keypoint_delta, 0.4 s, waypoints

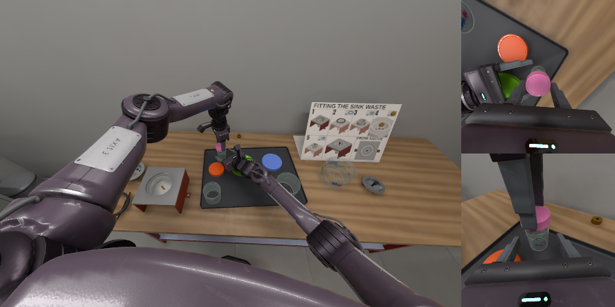R -35 638 516, -55 41 73, 80 0 61, 76. L -49 578 533, 1 100 0, -41 0 91, 52. Base. Camera 679, 0 77 63, 100 0 0

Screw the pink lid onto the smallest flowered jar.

R490506512 L500500500504499491496500509 B500500500
